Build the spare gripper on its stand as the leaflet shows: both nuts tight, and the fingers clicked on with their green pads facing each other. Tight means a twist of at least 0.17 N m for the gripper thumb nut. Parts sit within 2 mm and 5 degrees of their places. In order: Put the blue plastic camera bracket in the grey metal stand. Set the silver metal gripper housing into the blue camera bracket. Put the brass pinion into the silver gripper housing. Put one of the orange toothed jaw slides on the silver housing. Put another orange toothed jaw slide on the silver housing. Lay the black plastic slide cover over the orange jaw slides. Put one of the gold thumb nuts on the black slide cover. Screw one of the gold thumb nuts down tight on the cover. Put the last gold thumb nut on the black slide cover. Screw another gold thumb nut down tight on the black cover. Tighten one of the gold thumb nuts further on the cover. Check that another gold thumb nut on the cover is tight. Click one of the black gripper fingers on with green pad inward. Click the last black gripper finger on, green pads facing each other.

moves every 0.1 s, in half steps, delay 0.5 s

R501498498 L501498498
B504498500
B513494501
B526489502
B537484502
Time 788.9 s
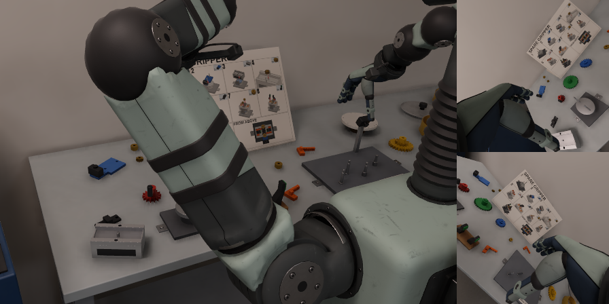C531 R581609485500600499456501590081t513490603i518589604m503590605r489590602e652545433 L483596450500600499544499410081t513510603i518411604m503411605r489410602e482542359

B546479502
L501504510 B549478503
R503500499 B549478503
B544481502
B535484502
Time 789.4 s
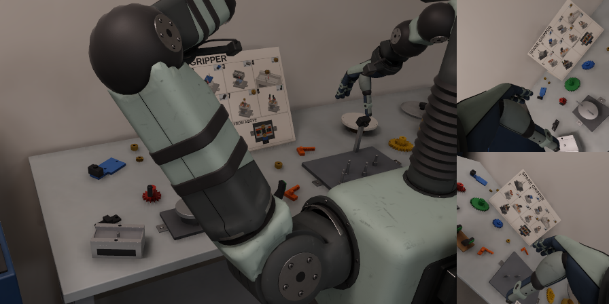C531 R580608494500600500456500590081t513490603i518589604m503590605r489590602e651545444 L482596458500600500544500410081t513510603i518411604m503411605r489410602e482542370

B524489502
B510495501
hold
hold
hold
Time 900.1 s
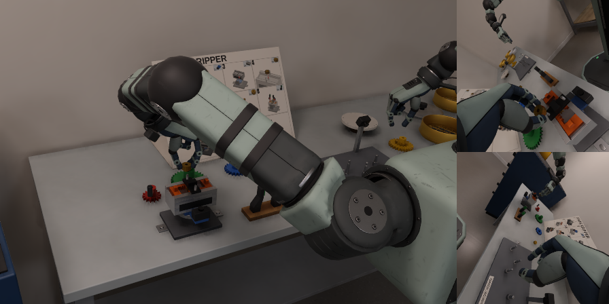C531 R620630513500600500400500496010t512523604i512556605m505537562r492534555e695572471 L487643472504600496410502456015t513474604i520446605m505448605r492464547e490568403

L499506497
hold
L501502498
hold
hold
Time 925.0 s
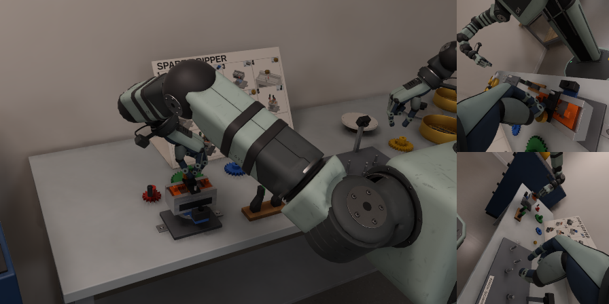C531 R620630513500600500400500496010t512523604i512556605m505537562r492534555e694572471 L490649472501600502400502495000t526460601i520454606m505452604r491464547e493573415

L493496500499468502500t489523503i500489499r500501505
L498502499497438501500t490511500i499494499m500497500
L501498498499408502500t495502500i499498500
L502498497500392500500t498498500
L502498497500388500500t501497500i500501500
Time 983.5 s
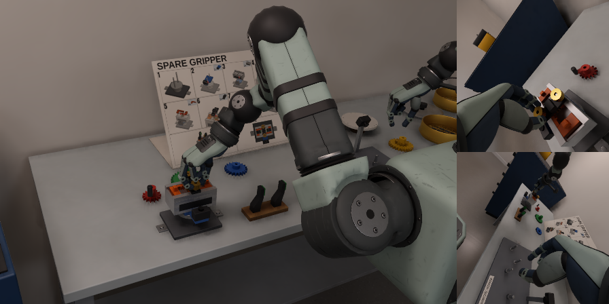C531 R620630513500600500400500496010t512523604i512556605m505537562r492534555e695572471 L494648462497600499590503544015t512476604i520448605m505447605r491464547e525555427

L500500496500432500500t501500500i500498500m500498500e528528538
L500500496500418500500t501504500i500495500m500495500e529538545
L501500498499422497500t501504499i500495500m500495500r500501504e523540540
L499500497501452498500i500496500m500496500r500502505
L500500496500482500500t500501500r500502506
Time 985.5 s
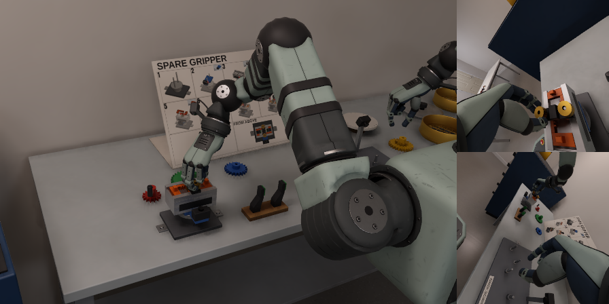C531 R620630513500600500400500496010t512523604i512556605m505537562r492534555e695572471 L494648461500600500563500578018t513479605i520448605m505450606r491467555e529558433

L498500499500604500500t500489497r500500498
L498500499502606501500i499507498m500504498r500500498
L498500499503604499500i499506498r500499498
L500500500502602501500r500499498e433500417
L500500500502600501500r500499498e452504436
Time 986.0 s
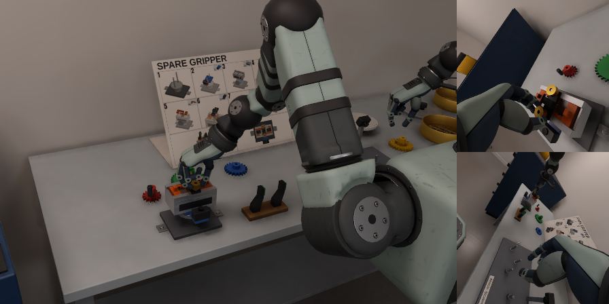C531 R620630513500600500400500496010t512523604i512556605m505537562r492534555e695572471 L493648461500600500600500494015t513477604i520448605m505450605r491466552e528546419

L500500500502600501500
L502498501502602501500
L501498498502606501500r500499499
L501498498502606501500
L503498499502606501500
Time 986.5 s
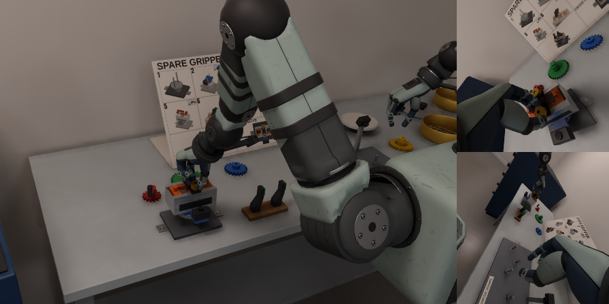C531 R619630513500600500400500496010t512523604i512556605m505537562r492534555e694572471 L493648462500600500554500416015t513476604i520448605m505450605r491465549e512543398

L503498499502606501500
L503498499502606501500
L501498498501606503500
L502498497501606503500
L502498497502604501500
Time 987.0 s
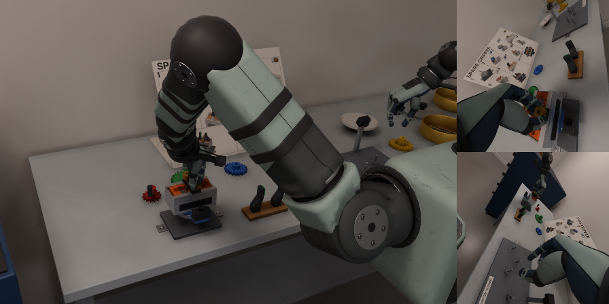C531 R619630513500600500400500496010t512523604i512556605m505537562r492534555e694572471 L493648462500600500464500407015t513476604i520448605m505449605r491464547e498552390

L502498497500604500500
L502498497499604502500
L502498497501602503500
L502498497500568500500
L502498497500530500500
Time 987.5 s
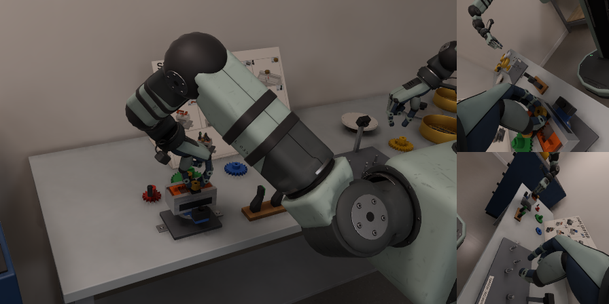C531 R620630513500600500400500496010t512523604i512556605m505537562r492534555e695572471 L494648462500600501402500478015t513476604i520448605m505449605r491464547e496561406

Lt498490498i499508498m500504499
hold
L502498497
hold
hold
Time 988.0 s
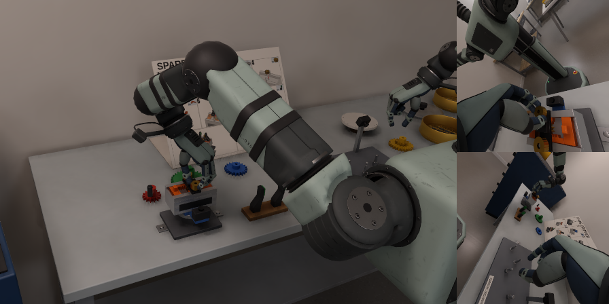C531 R620630513500600500400500496010t512523604i512556605m505537562r492534555e695572471 L494648462500600500411500546015t514476604i520448605m505449605r491464547e501567420

hold
hold
L504500498
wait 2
L502498497500496500500t498491497i499505498m500502499
L502498497500492500500t499496499i500502499m500501499
L501498498500488500500t501500500i500499500m500499500
L501496498500482500500t501501500
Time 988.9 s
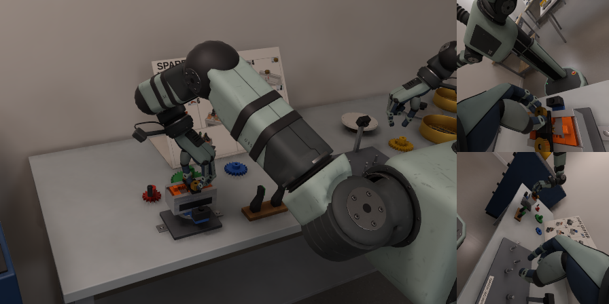C531 R619630513500600500400500496010t512523604i512556605m505537562r492534555e695572471 L494648462500600500411500546015t514477605i520449605m505450605r491464547e501567420

L502496497500450500500i500499500m500499500
L499498497501414498500t500501500i500499500m500499500
L498498496499396497500t500501500i500498500m500497500e470472421
L499498497499394497500t500505500i500493500m500493500r500501502
L501498498500396500500t500504500m500493500r500501504
L501500498500394500500t500502500r500501504
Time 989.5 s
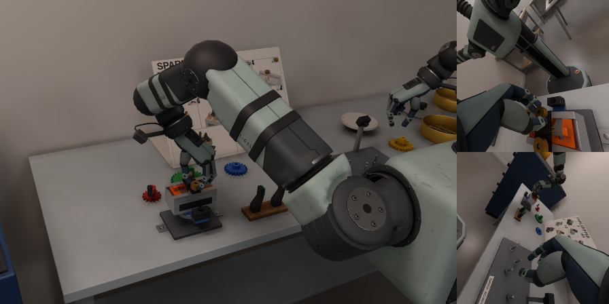C531 R620630513500600500400500496010t512523604i512556605m505537562r492534555e695572471 L495648462500600500406500534018t513479605i520448605m505449605r491464547e499565416

L500500500500394500500t500499500r500501505
L500498500501396498500r500501504
L498498499501394498500
L498498499498394499500r500500502
L498498499498394499500t499499500
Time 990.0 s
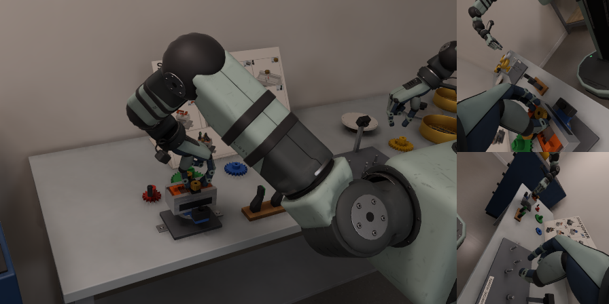C531 R619630513500600500400500496010t512523604i512556605m505537562r492534555e695572471 L494648462500600500418500443029t513483605i520441605m505442605r491465550e496556396

L498498499500394500500
L498500499500398500500e564470560
L498500499500400500500e573478577
L498498499500400500500
L499498497498400499500
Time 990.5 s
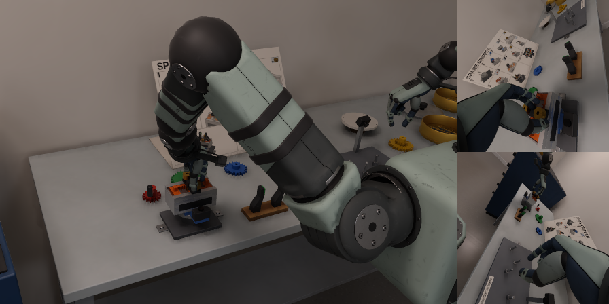C531 R619630513500600500400500496010t512523604i512556605m505537562r492534555e694572471 L494648462501600499500499400029t513482605i520440605m505441605r491466555e503547390

L499498497498396499500
L499498497500394500500
L499500497500392500500
L500500496500390500500
L500500496500392500500
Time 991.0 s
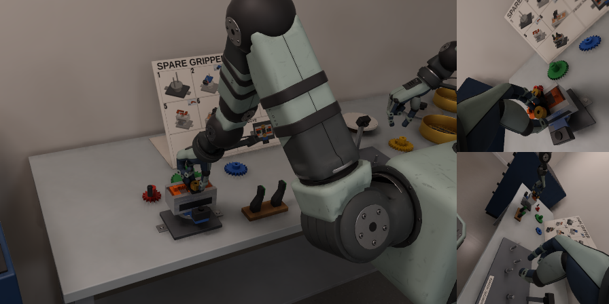C531 R619630513500600500400500496010t512523604i512556605m505537562r492534555e694572471 L493648462500600500580500440028t512481605i520440605m505441605r491466555e524542409

L499500497498394499500
L500502496499392497500
L502502497499396497500
L502502497500424500500
L502500497500466500500
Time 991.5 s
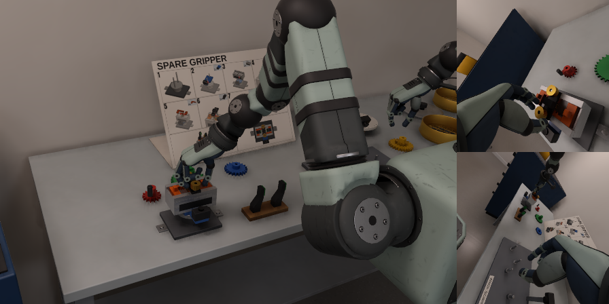C531 R620630513500600500400500496010t512523604i512556605m505537562r492534555e694572471 L494648462500600500597500523028t512481605i520440605m505441605r491466555e534548424

hold
hold
hold
hold
hold
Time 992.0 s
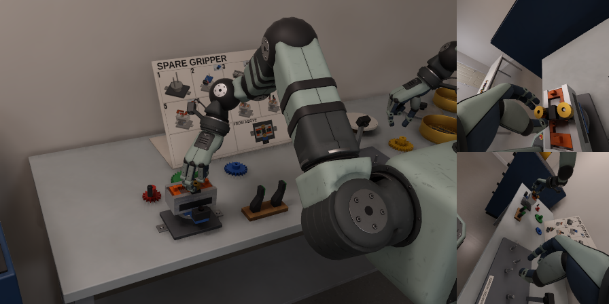C531 R619630513500600500400500496010t512523604i512556605m505537562r492534555e695572471 L494648462500600500541500591028t512481605i520440605m505441605r491466555e531561436

hold
hold
L498500496
hold
hold
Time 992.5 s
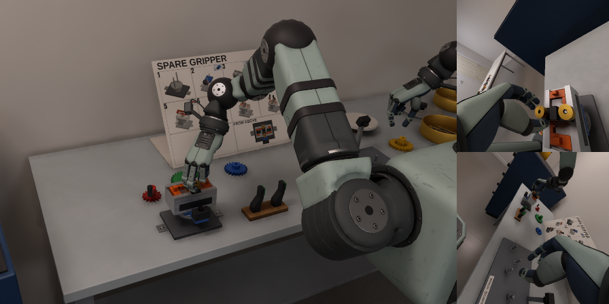C531 R620630513500600500400500496010t512523604i512556605m505537562r492534555e695572471 L494648462500600500540500592028t512481605i520440605m505441605r491466555e531561436

hold
L500500496500504500500t500496500i499503500m500502500
L500500496500508500500t500494500i499505500m500505500
L500500496500510500500t500494500i500505500
L499500497500510500500t500499500i500505500m500505500
L499500497500512500500i500505500m500505500
L499500495500522500500t500500499i500505500m500505500
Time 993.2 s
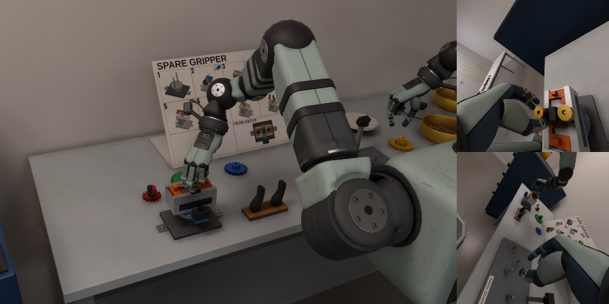C531 R620630513500600500400500496010t512523604i512556605m505537562r492534555e695572471 L494648462500600500541500591028t512481605i520440605m505441605r491466555e531561436

L498498496500554500500i500501500m500505500
L498498496502586501500t500494499i500502499m500500499
L499498497502602501500t500489498i499503499m500501499r500500499
L498500499502604501500t500487497i499505498m500502498r500500497
L497500498502606501500i499506498m500504498
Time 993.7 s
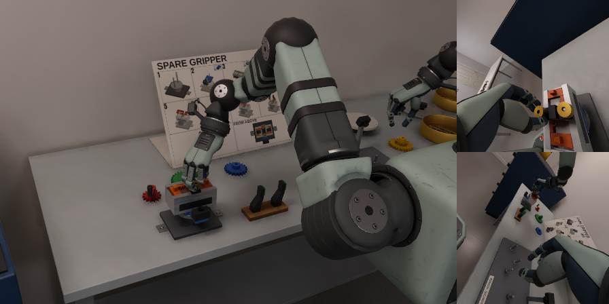C531 R620630513500600500400500496010t512523604i512556605m505537562r492534555e695572471 L494648462500600500550500587018t513478605i520447606m505448605r491466555e532559434

L496500500503606499500t500488497i499507498
L496500500500604500500t501488497r500500498e454470437
L497498501502606501500i499507498r500500498
L499500502502604501500t501490497i499506498m500503499r500500498
L502502501502600501500t500491498i500505499m500502500r500500498e429498424
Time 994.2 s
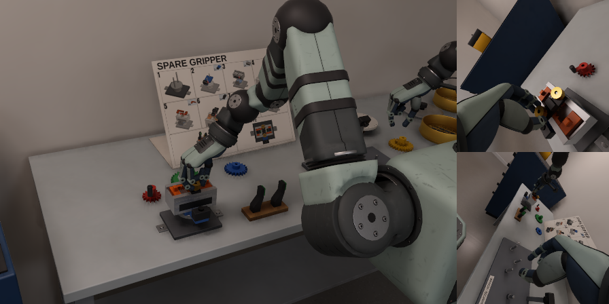C531 R620630513500600500400500496010t512523604i512556605m505537562r492534555e695572471 L494648461500600500595500532016t513476605i520447606m505449605r491466554e534549426

L502502501500602500500r500499498e444504438
L502500501500602500500t500489497m500503499r500499498
L502500501502604501500t501488497i499506498m500505498r500499498
L503500499503604499500t501492498i499505498m500503498r500499498
L503500499502606501500t502490498i498506498
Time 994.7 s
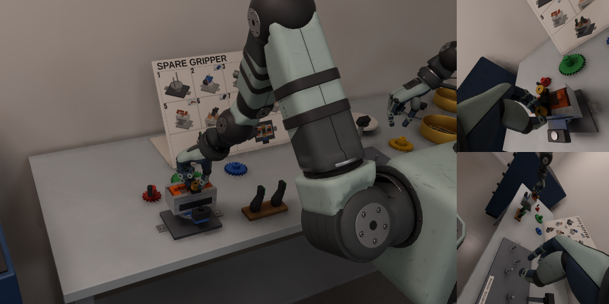C531 R619630513500600500400500496010t512523604i512556605m505537562r492534555e694572471 L493648461500600500575500434015t513476605i520448605m505450605r491466551e518542403

L503500499502606501500t502489497m500503499r500499499
L504500498502606501500t502490497
L504500498502606501500t501489497
L504500498501604503500t501488497i499507498
L502498497501604503500
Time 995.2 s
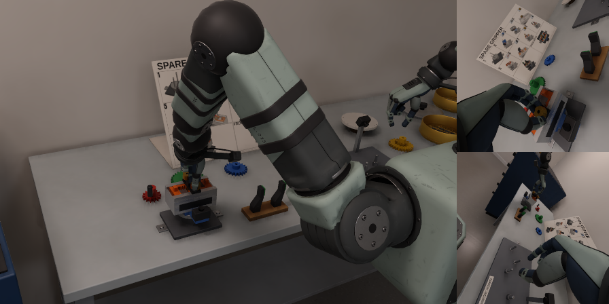C531 R619630513500600500400500496010t512523604i512556605m505537562r492534555e694572471 L493648462500600500501500400015t512476605i521448605m505450605r491465548e504547392

L503498495499606502500i499508498
L503498495499606502500m500504498
L503498495500602500500
L501498494500600500500t501492498i499506498m500503499
L501498494499570502500
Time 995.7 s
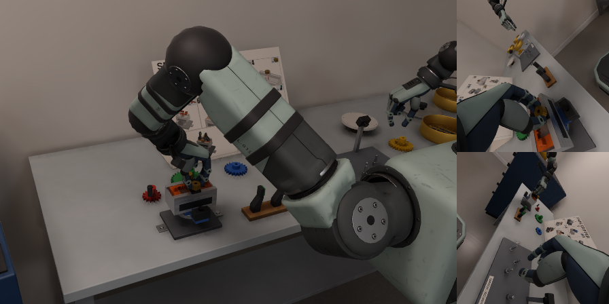C531 R619630513500600500400500496010t512523604i512556605m505537562r492534555e695572471 L493649462500600501413500450015t513476605i520447606m505449605r491464547e497559403

L503498495499530502500
Lt499491498i499507498
Lt498490497
Lt498488497
Lm500504498
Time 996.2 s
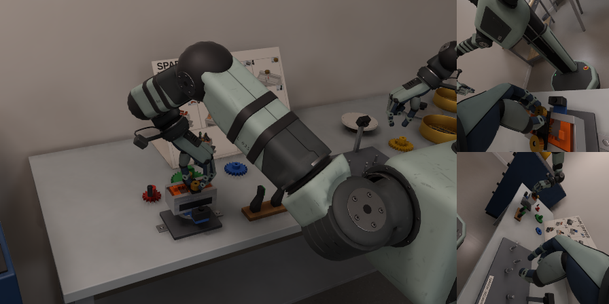C531 R620630513500600500400500496010t512523604i512556605m505537562r492534555e695572471 L494649462500600500409500541015t514476605i520447606m505449605r491464547e501568420

Lt499489497m500503498
L500498496500496500500t500495499i500502499m500501499
L500498496500494500500t500501500i500499500m500500501
L500498496501490498500m500499500
L500496496501484498500t500501500i500499500m500499500
L499498497500456500500t500501500i500499500
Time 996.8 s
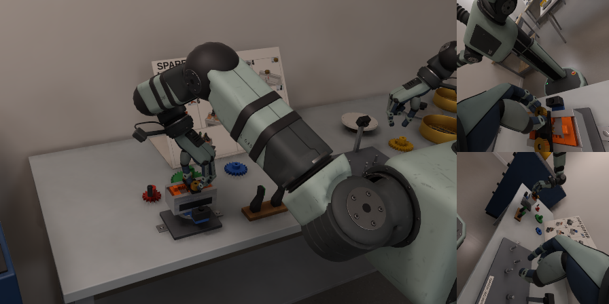C531 R619630513500600500400500496010t512523604i512556605m505537562r492534555e695572471 L494648462500600500411500546015t514476605i520448606m505449605r491464547e501568420

L499498497500420500500t501502500i500497500m500498500
L499498497500400500500t501505500i500493500m500493500r500501502
L499498497501394498500i500494500m500493500r500501504e483464427
L500498500501394498500t499501500r500501504
L500500500499394497500i500499500r500501505
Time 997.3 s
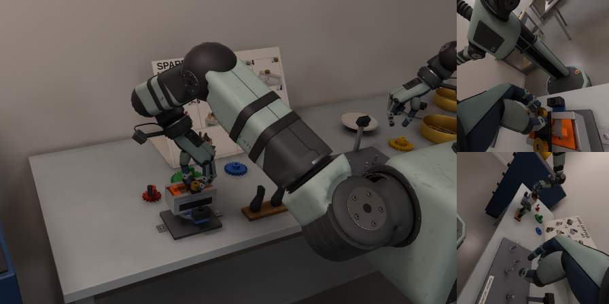C531 R620630513500600500400500496010t512523604i512556605m505537562r492534555e695572471 L494648462501600500408500539018t513478605i520447606m506448605r491464547e500567419

L500500500498396499500r500501504
L498500499500394500500r500501504
L498498499500394500500
L498498499500394500500e530466481
L497498498499394502500m499503499
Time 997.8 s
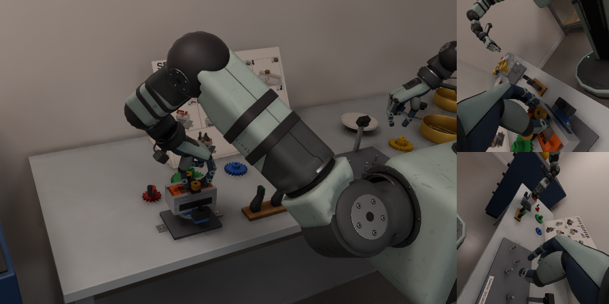C531 R619630513500600500400500496010t512523604i512556605m505537562r492534555e695572471 L494648462500600500415500447030t513483605i520440606m506441605r491465551e497556399

L492498498499394502500m498505499
L485500498499392502500m497507498e569468556
L478500494499396502500m496509498e557482560
L471500490498396503500m494510497e563492573
L468500483496394502500m493511497
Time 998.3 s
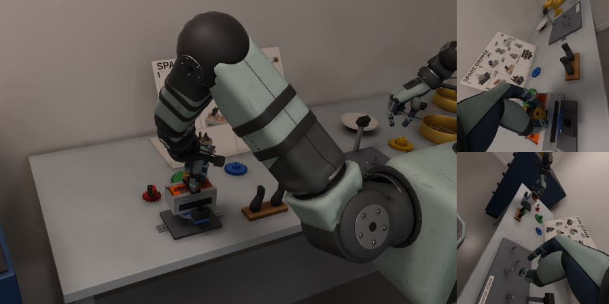C531 R620630513500600500400500496010t512523604i512556605m505537562r492534555e695572471 L494648462501600500486500401031t513482605i520440606m507436606r491466555e502549391

L465502477495388504500m492510496
L494500494500392500500m498500500
L506498501497390501500m500496502
L511498505497392501500t500499499m501495502
L508500502498392499500
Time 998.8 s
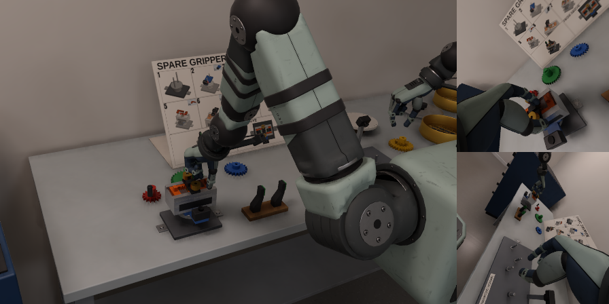C531 R621630514500600499400500497010t512523604i512556605m505537562r492534555e694572471 L495648463501600500576499435028t513482605i520442605m509440605r491466555e521542407

L501504498498392499500
L498504496499392497500
L500502496499394497500
L504500498498418499500
L505502499500460500500
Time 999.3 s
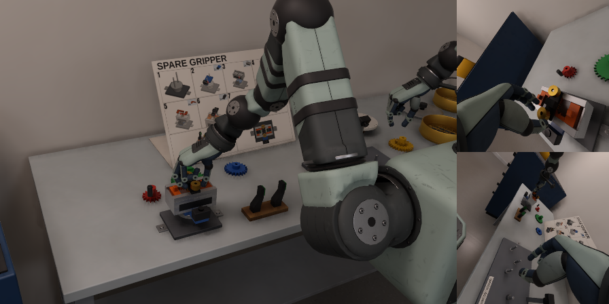C531 R620630513500600499400500496010t512523604i512556605m505537562r492534555e694572471 L493648461500600500596500528028t512481605i520440606m505441605r491466555e534549426

hold
hold
hold
hold
hold
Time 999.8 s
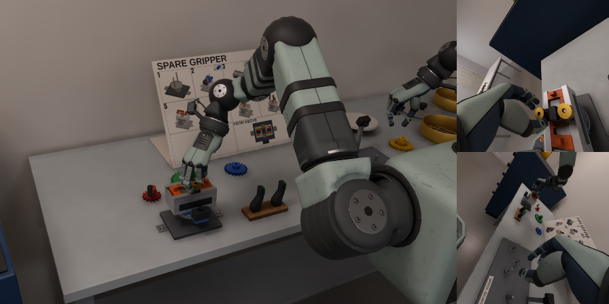C531 R619630513500600500400500496010t512523604i512556605m505537562r492534555e695572471 L494648462500600500541500591028t512481604i520440606m505441605r491466555e531562436

L499500497500504500500t500497500i500504500m500503500
L499498497500508500500t500496500i500506500m500505500
L500498496500510500500t500496500i500506500m500505500
L499500497500510500500t500497500i500506500m500505500
L499500497500512500500t500501500i500506500m500505500
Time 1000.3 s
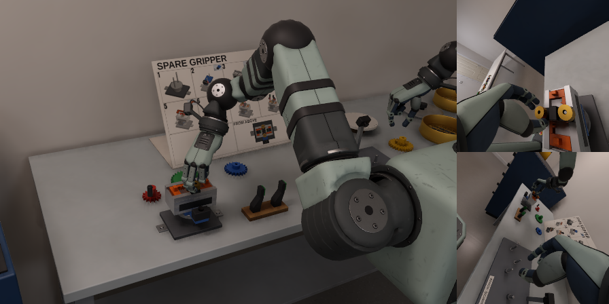C531 R620630513500600500400500496010t512523604i512556605m505537562r492534555e695572471 L494648461500600500541500591028t512481604i520440606m505441605r491466555e531562436

L499500497500522500500i500501499m500505500
L498500496500554500500i500500499m500505500
L498500496502588501500t500497500i499504499m500501499
L499498497502602501500t501492499i499506499m500502499r500500499
L498498499502606501500t501490498i499507499m500502498r500500497
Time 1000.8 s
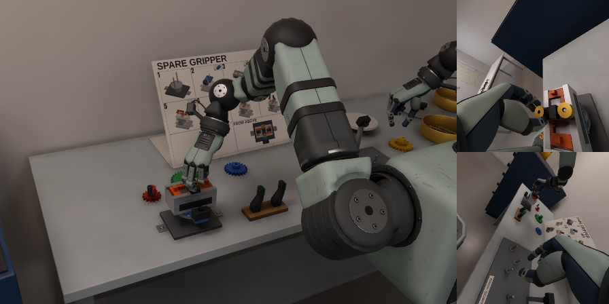C531 R620630513500600500400500496010t512523604i512556605m505537562r492534555e695572471 L494648462500600500546500589019t513478604i520446606m505446605r491466555e531561435

L497500501500606500500t500490497i499508498m500503498
L497500501503604499500t500490497
L498500499503604499500i499509497r500500498
L498498499502604501500t501491498i499508497r500500498
L500500500502604501500t501494499i499506498m500502500r500500498
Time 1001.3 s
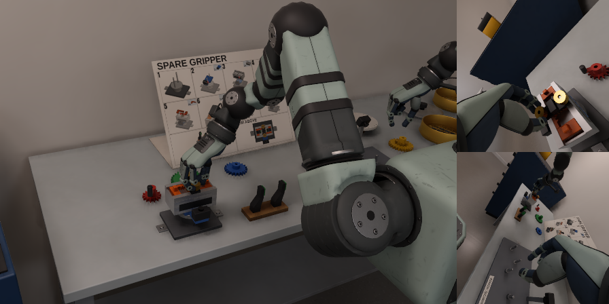C531 R620630513500600500400500496010t512523604i512556605m505537562r492534555e695572471 L494648461500600500591500541016t513477604i520448606m505450605r491466555e534549426

L502502501500602500500t501492498i499507498r500500498e421498422
L503502499500602500500t501490497m500502499r500499498e438506437
L503500499500602500500i499508498m500503499r500499498
L503500499502602501500r500499498
L503500499503604499500i498509497
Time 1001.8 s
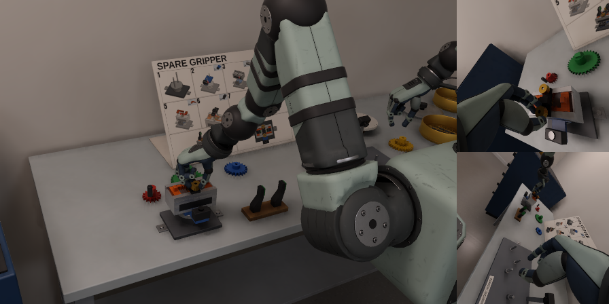C531 R620630513500600500400500496010t512523604i512556605m505537562r492534555e694572471 L493648461500600500586500449015t513477604i520449606m505451604r491466551e522542408

L503500499502608501500t502491498i498508497m500502499r500499499
L504500498502606501500t502490498m500502499r500499499
L504498498502606501500
L504498498500606500500
L502498497501606503500
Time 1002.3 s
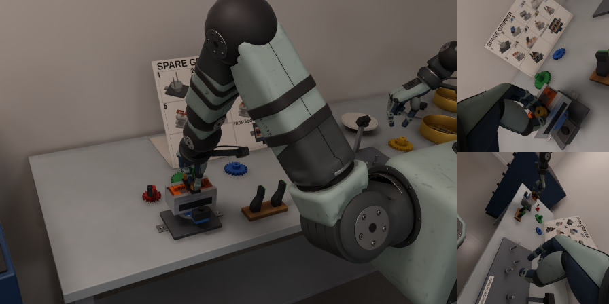C531 R619630513500600500400500496010t512523604i512556605m505537562r492534555e695572471 L493649462500600500511500401014t512477604i521449606m505451605r491465548e504547392

L501498494501606503500
L501498494500606500500
L501498494500604500500
L501498494499604502500t502492498m500502499
L501498494501600503500t502493498
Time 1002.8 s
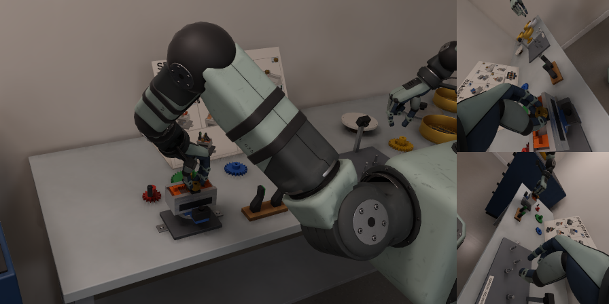C531 R619630513500600500400500496010t512523604i512556605m505537562r492534555e695572471 L493649462501600500431501428015t512477604i520449606m505451605r491464547e497555397

L500498496500570500500t502492498i498509497
L500498496500530500500t502491498i498510497
Lt500492498i498509497m500502500
Lt500491498i498510497
Lt500490497m500502499
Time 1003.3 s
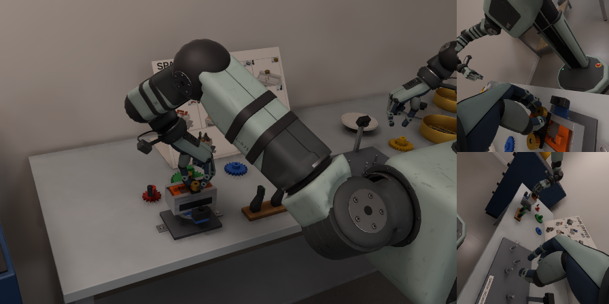C531 R620630513500600500400500496010t512523604i512556605m505537562r492534555e695572471 L494649462500600500403500525015t512476604i521448606m505450605r491464547e500567418

hold
Lt500491498i499508497m500502499
L499498495500496500500t500497499i500504499m500501500
L499496495500492500500t500501500i500499500m500500501
L499496495500488500500m500499500
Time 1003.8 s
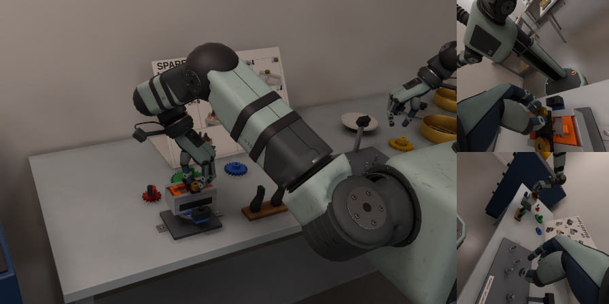C531 R620630513500600500400500496010t512523604i512556605m505537562r492534555e695572471 L495649462500600500411500546015t514477604i520448606m505450605r491464547e501568421

L499496495500484500500t501501500m500499500
L499498495500456500500t501501500i500499500m500499500
L499498497500420500500t501502500i500498500m500498500
L499500497499400497500t500505500i500494499m500493499r500501502
L499500497499392497500t499504500i500493499m500492499r500501504e483464424
L500500500500392500500t499502500i500495499r500501504
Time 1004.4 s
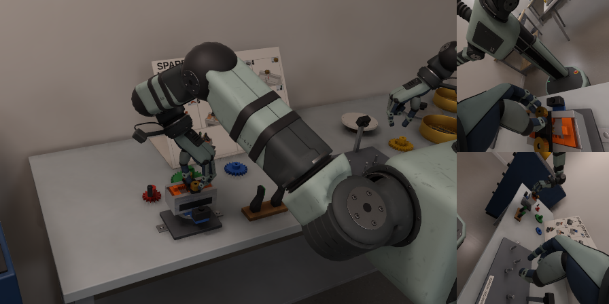C531 R620630513500600500400500496010t512523604i512556605m505537562r492534555e695572471 L494648462500600500408500539018t513478604i520447606m505449606r491464547e500567419

L500498500500394500500t499499500i500498500m500498500r500501505
L500498500500396500500r500501504
L500498500500396500500r500501504
L500498500500396500500
L498498499500394500500
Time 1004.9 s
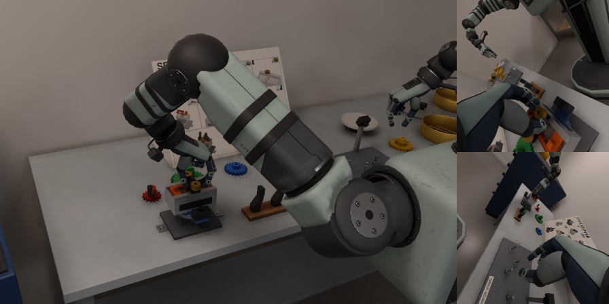C531 R619630513500600500400500496010t512523604i512556605m505537562r492534555e695572471 L494648462500600500411500455030t513483604i520440605m505441605r491465550e496558402

L498500499500394500500
L498500499500394500500
L499500497498396499500e564470553
L495500497500400500500e553484555
L490500497499400502500i498501500m501499501e561494569
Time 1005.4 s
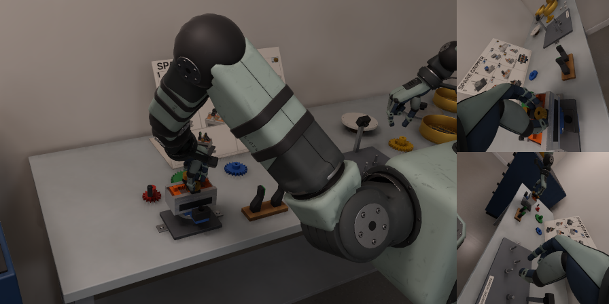C531 R619630513500600500400500496010t512523604i512556605m505537562r492534555e694572471 L493648462500600499487500401028t513481604i520440605m505441605r491466555e502548391

L493500496500398500500e578500584
L498500496500396500500e583508590
L501498498500394500500m500501500
L501498498498392499500i500499500
L501500498501392498500
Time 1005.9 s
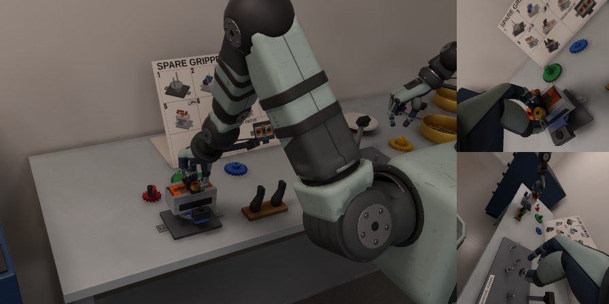C531 R620630513500600499400500496010t512523604i512556605m505537562r492534555e694572471 L493648462500600500571500430028t513481604i520440605m505440605r491466555e518542403

L500500496500392500500
L500502496498392499500
L500502496498394499500
L500502496500394500500
L502500497501418498500
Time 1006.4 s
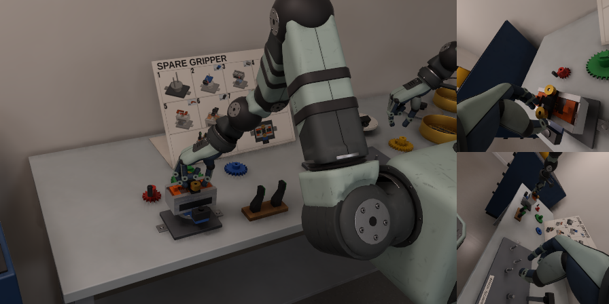C531 R620630513500600500400500496010t512523604i512556605m505537562r492534555e694572471 L493648462500600500600500509028t513481604i520441605m506440606r491466555e532545420

L502500497501460498500
hold
hold
hold
hold
